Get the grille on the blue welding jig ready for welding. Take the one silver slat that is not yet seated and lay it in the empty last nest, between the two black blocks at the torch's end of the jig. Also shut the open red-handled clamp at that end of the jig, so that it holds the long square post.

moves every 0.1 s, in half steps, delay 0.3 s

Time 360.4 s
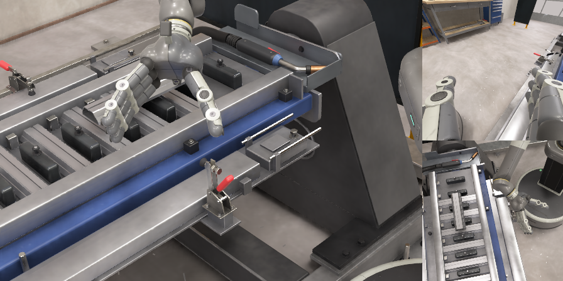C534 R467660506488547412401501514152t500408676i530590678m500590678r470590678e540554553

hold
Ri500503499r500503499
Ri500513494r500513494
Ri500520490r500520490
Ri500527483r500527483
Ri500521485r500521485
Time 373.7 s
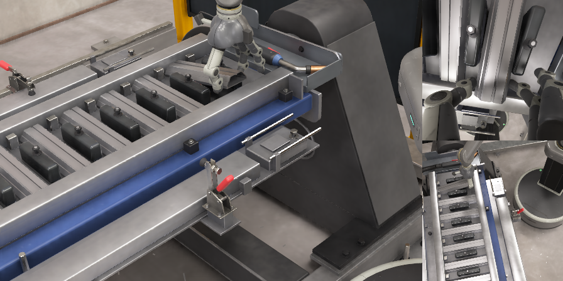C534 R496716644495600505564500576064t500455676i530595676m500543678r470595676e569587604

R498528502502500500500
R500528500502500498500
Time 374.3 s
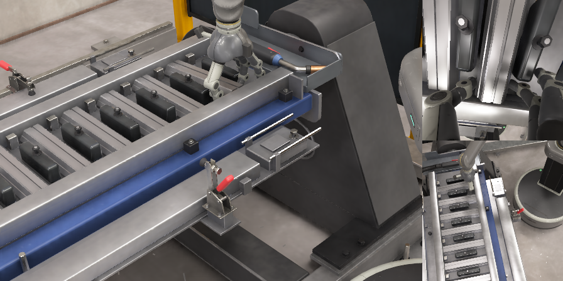C534 R496725644497600507565497576064t500455676i530595676m500543678r470595676e567592605

Rt500497500m500502500
Rt500496500m500502500
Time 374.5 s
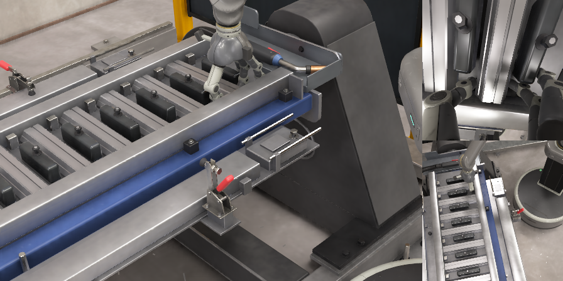C534 R496726644497600507565497576066t500455676i530595676m500544678r470595676e566593606

Rt500495500
Rm500502500
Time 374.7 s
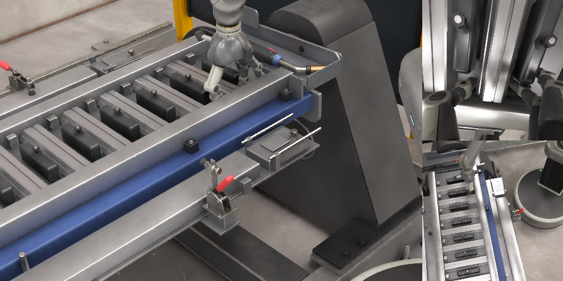C534 R496726644497600507565497576068t500454676i530595676m500545678r470595676e566594606

hold
Rt500496501
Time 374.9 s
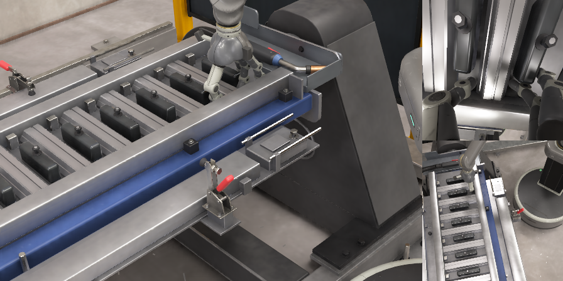C534 R496726644497600507565497576071t500453675i530595676m500546678r470595676e566594606

hold
Rt500497500
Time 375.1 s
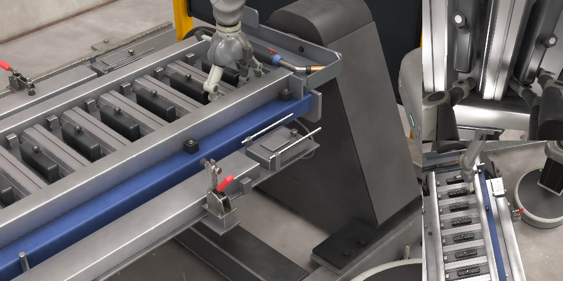C534 R496726644497600507565497576073t500451675i530595676m500547678r470595676e566594606

hold
Rt500500499
Rt500501499
Rt500503499
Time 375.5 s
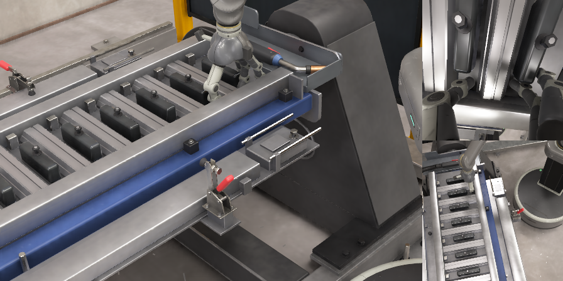C534 R496726644497600507565497576076t500449675i530595676m500548678r470595676e566594606

Rt500504499
Rt500505499
Rt500505499
R500484500t500487502i500530481m500495500r500530481
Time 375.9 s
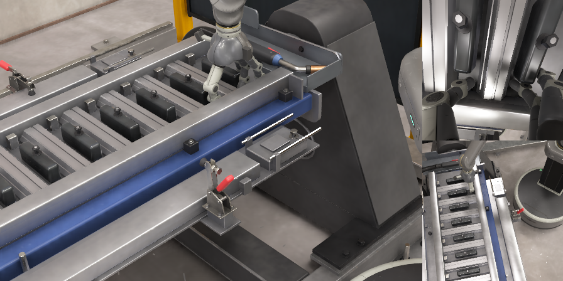C534 R496726644497600507565497576074t500450674i530595676m500548678r470595676e566594606

R500452500t500485502
R500422498t500486502m500495500
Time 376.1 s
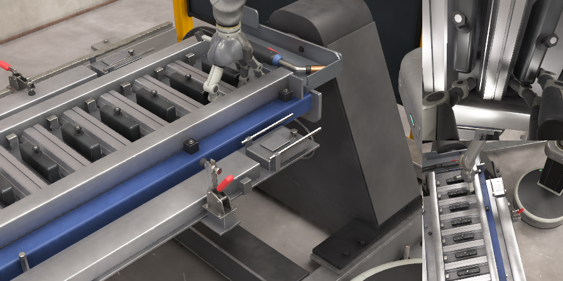C534 R496726644497600507565497576071t500453674i530595676m500548678r470595676e566594606

R500406494t500492501m500495500
R499412476t500497500m500495500
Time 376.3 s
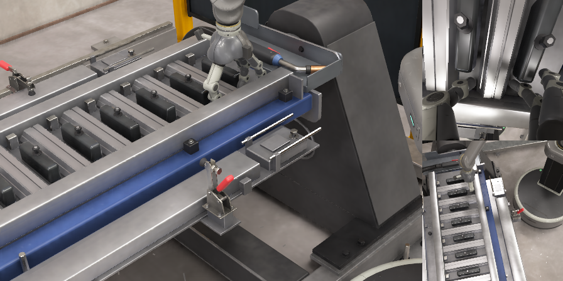C534 R496724643497600507565497576074t500448675i530612667m500545678r470612667e566593605

R497430442500498502500t500503500m500495500
R495454414t500506500m500495500
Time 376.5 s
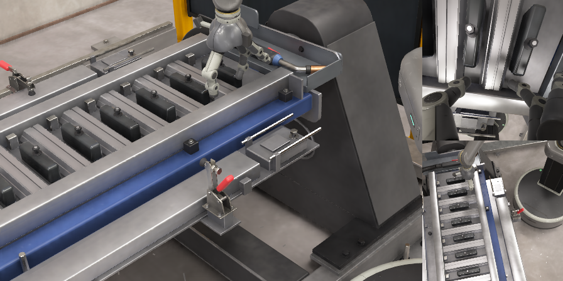C534 R496714643497600507565496576080t500439676i530624658m500543678r470623658e568587604

R496476400500498502500t500506500m500495500
R496488396500498502500t500505500m500494500
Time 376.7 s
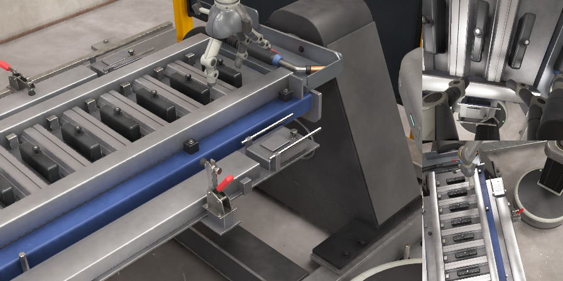C534 R496705640496600508565497576079t500438676i530624657m500540678r470624657e570580601

R496490396500498502500t500504500m500494500
R498488396500498504500t500504500m500494500
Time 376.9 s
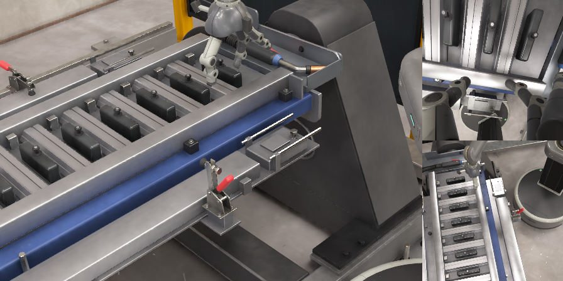C534 R495700629495600508564497576073t500441676i530624657m500537678r470624657e571572597

R498490396500498504500t500504500m500494500
R496490398500498502500t500504500m500494500
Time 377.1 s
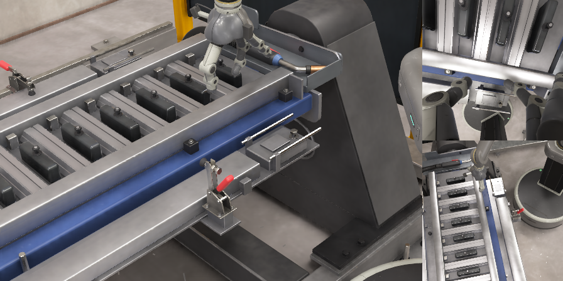C534 R495699617494599509564497577066t500444676i530624657m500533678r470624657e571566593

R494490396500498502500t500505500m500494500
R496490396500498504500m500494500
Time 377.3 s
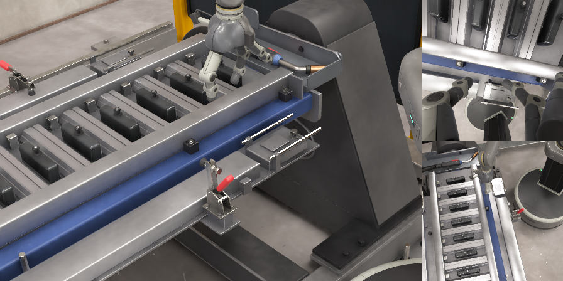C534 R495698606492599509563498577061t500446676i530624657m500530678r470624657e569561588

R496490396500498504500t500505500m500494500
R496490396500498502500t500505500m500494500
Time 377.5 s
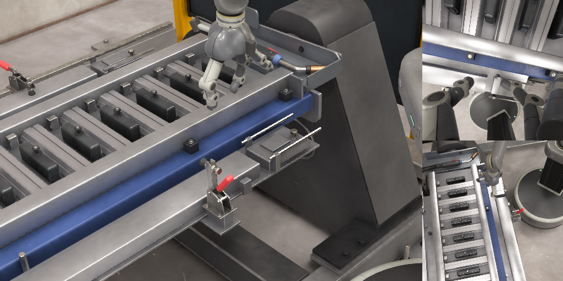C534 R494697594491599510563498578055t500448676i530624657m500526678r470624657e567556582

R496490396502498502500t500505500m500494500
R496488398502498504500t500505500m500494500
